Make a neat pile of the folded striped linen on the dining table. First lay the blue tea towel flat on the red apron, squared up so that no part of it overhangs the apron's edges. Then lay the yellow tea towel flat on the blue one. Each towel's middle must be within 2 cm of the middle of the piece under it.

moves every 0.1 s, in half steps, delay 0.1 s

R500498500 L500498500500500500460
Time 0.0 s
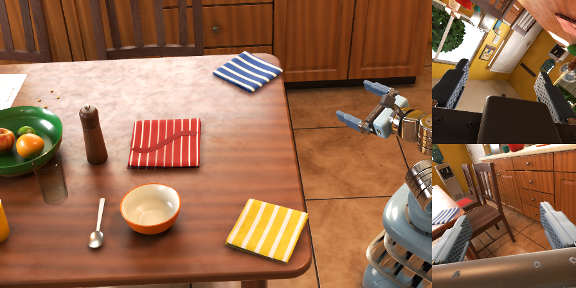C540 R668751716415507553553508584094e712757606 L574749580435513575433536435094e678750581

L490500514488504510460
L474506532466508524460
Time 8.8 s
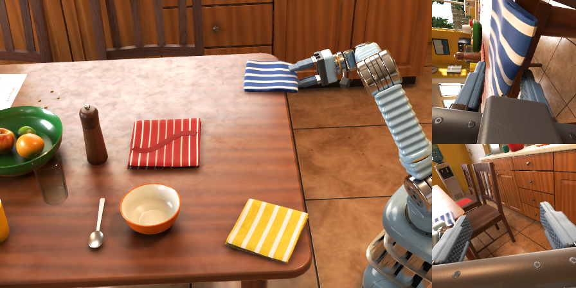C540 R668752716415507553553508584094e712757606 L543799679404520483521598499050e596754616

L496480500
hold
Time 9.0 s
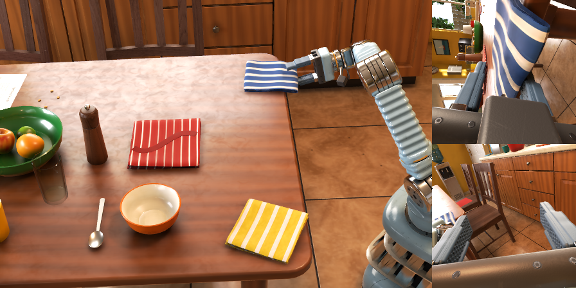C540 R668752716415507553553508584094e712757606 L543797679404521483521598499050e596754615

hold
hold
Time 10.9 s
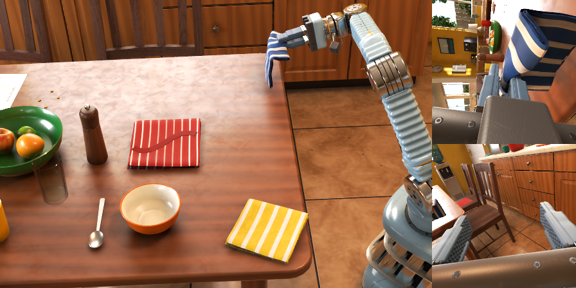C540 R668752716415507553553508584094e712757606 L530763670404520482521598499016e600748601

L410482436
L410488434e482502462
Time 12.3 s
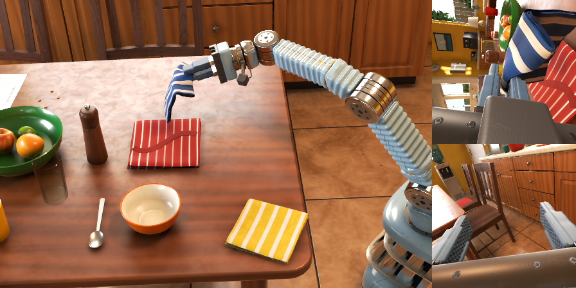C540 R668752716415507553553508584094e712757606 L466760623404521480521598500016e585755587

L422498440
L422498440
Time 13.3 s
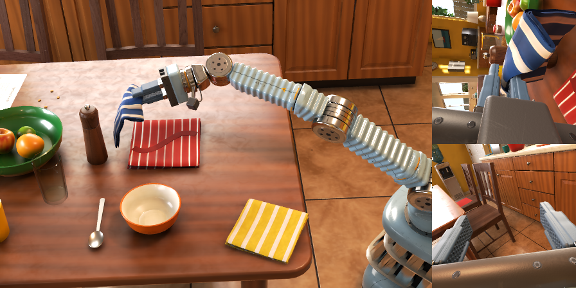C540 R668752716415507553553508584094e712757606 L438761603405521478521598501016e567772591

hold
hold
L504494502
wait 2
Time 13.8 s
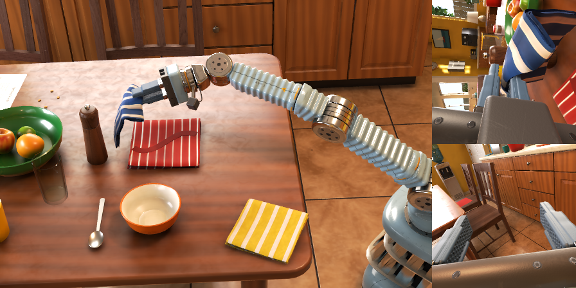C540 R668752716415507553553508584094e712757606 L439761603405521479521598501016e567772591

hold
L518504496500500496500
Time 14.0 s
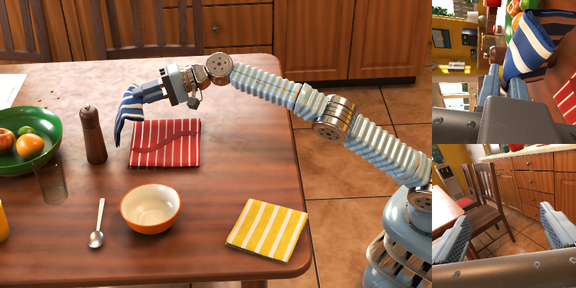C540 R668752716415507553553508584094e712757606 L439761603405521479521598501016e567772591

L536514492500500490500
L558520492500500484500e544448456
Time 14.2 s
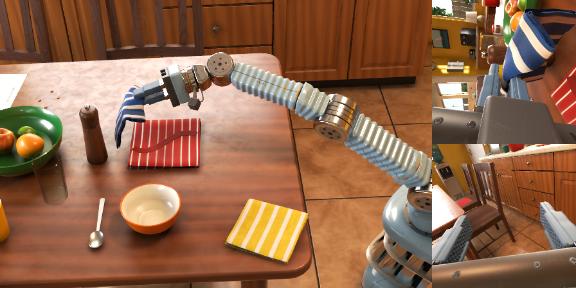C540 R668751716415507553553508584094e712757606 L442762602405523479524597501016e571767588

L568528498500500480500
L570534500500500480500
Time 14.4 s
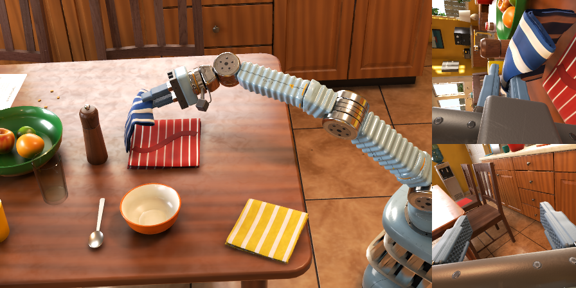C540 R668751716415507553553508584094e712757606 L448766602407529479530595501016e575762584

L568538502500500482500
L564542502500500484500
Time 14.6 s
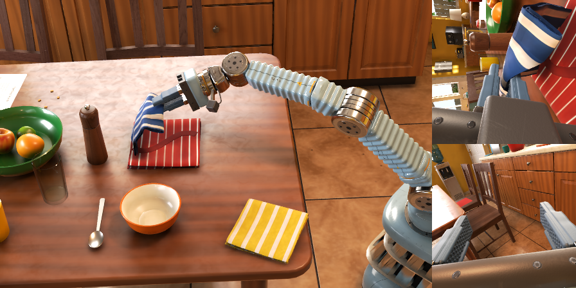C540 R668752716415507553553508584094e712757606 L455770602409535479536593500016e580758581

L558542502500500488500
L548544502502500492500
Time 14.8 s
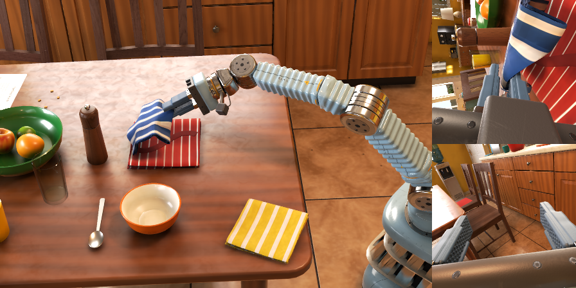C540 R668752716415507553553508584094e712757606 L461774602410539479540592500016e585755578

L540546502
L534542502500500498500
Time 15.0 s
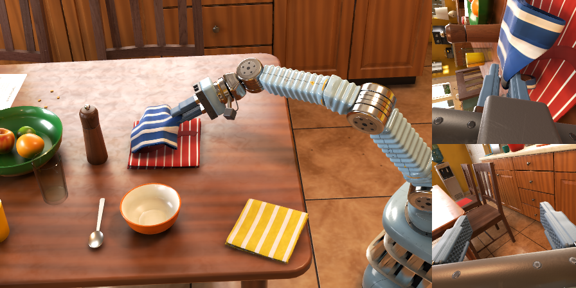C540 R668752716415507553553508584094e712757606 L465779602411540479541591501016e587753577

L532536502
L526528502
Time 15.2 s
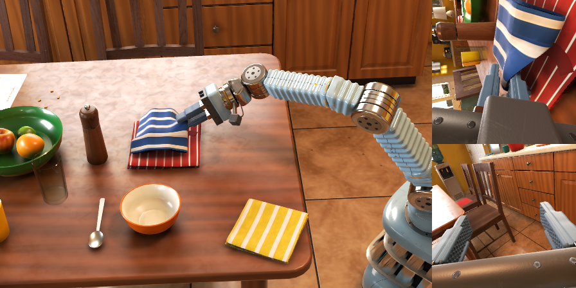C540 R668752716415507553553508584094e712757606 L468784602411540479541591501016e589752576

L518518500
L510508498
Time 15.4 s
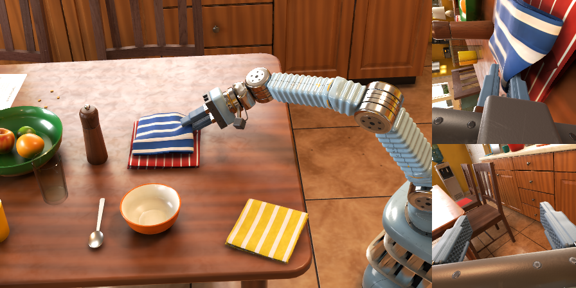C540 R668752716415507553553508584094e712757606 L470786603411541479541591501016e590751575

hold
hold
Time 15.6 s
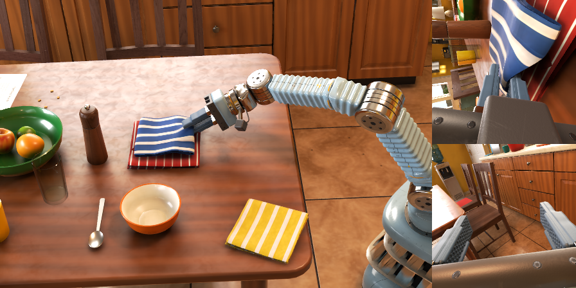C540 R668752716415507553553508584094e712757606 L470787602411541479542591501016e591751575

hold
hold
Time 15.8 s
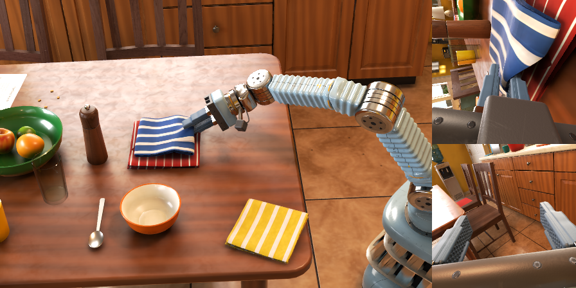C540 R668752716415507553553508584094e712757606 L470787602411541479542591501016e591751575

hold
hold
hold
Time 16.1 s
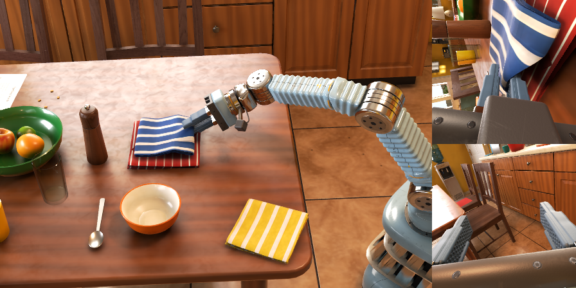C540 R668752716415507553553508584094e712757606 L470787602411541479542591501016e591751575

L502494500500500500528
hold
hold
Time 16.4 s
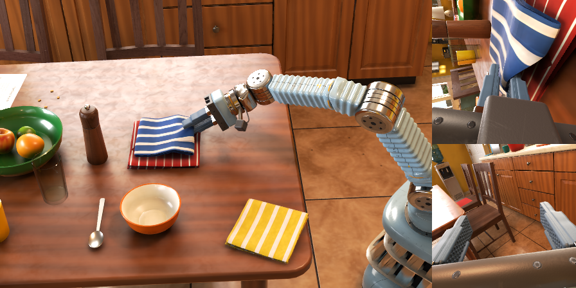C540 R668752716415507553553508584094e712757606 L470787602411541479542591501025e591751575

hold
hold
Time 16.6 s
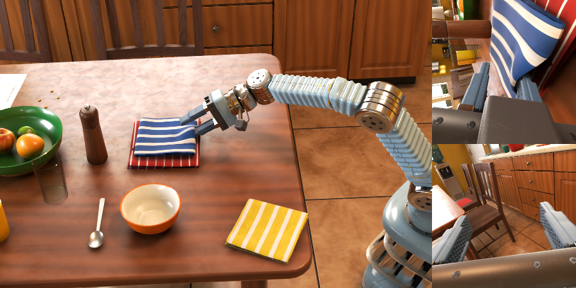C540 R668752716415507553553508584094e712757606 L470787602411541479542591501044e591751575

hold
L504496498500498498500
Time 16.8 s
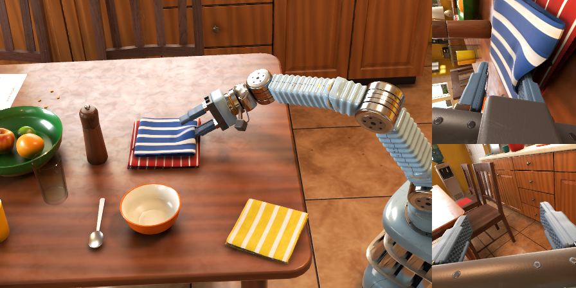C540 R668752716415507553553508584094e712757606 L470787602411541479542591501044e591751575

L510496498500496492500
L522496500500496484500
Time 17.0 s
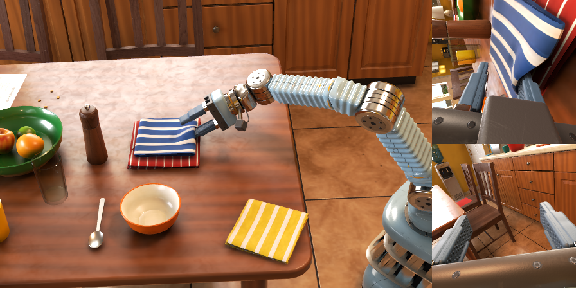C540 R668752716415507553553508584094e712757606 L470787602412542478543590501044e591751575

L536494502502498478500
L542486500502498474500
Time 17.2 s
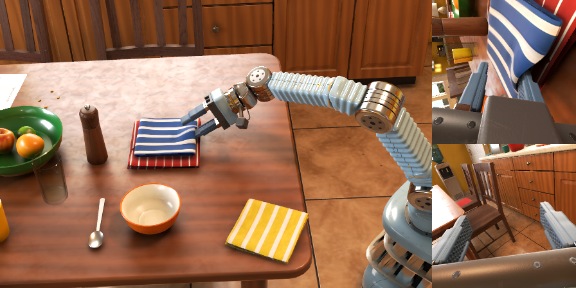C540 R668752716415507553553508584094e712757606 L473787602415548477549587502044e591751575

L540474500502498472500
L530466502500500472500
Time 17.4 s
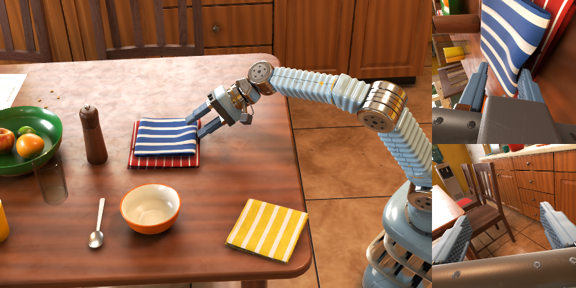C540 R668752716415507553553508584094e712757606 L477786602420555477556582503044e592750575

L520462504502502478500
L510472502502500486500
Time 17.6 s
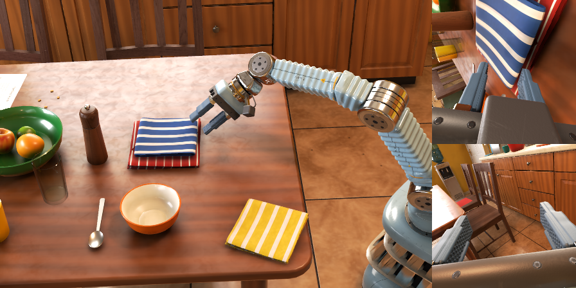C540 R668752716415507553553508584094e712757606 L479782602426563477564577503044e592750576

L506482500500500494500
hold
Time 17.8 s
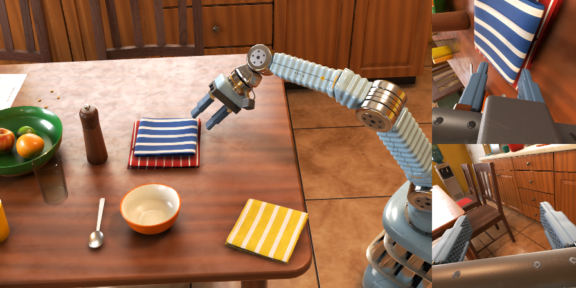C540 R668752716415507553553508584094e712757606 L480780603429566478567574503044e591751576

hold
hold
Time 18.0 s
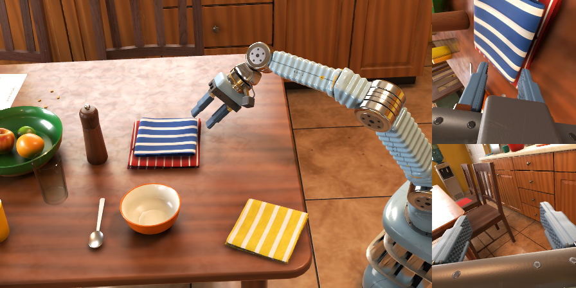C540 R668752716415507553553508584094e712757606 L480780603429566478568574503044e591751576

L508498478518482502500
L516500456538464502500
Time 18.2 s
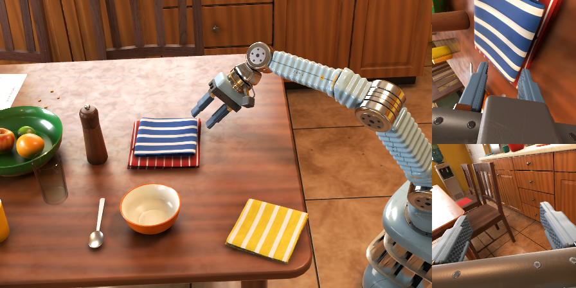C540 R668752716415507553553508584094e712757606 L481780601429567478567574508044e591751576

L522500434554446504500
L526502426560438504500
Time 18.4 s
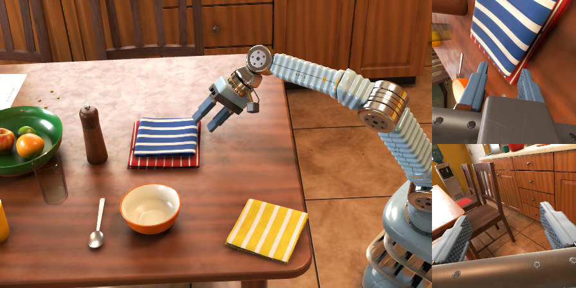C540 R668751716415507553553508584094e712757606 L483780595432570478562571533044e594750573

L528502422562432504500
L528502424562430502500
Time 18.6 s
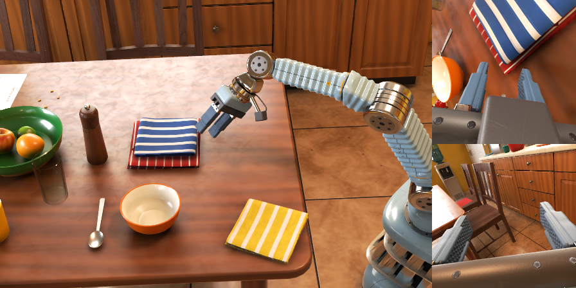C540 R668752716415507553553508584094e712757606 L485781587436574479550561561044e596749571

L528502424560430502500
L530502426560428502500
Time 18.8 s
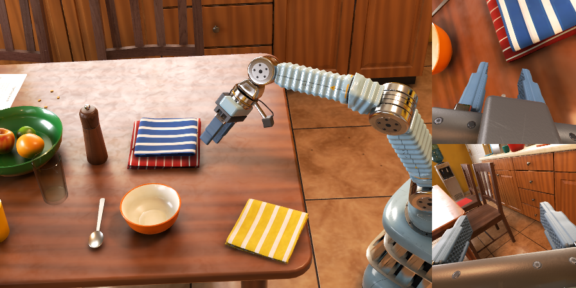C540 R668752716415507553553508584094e712757606 L488782579441578480531545583044e598748569

L532502428558428502500
L532502426558426502500
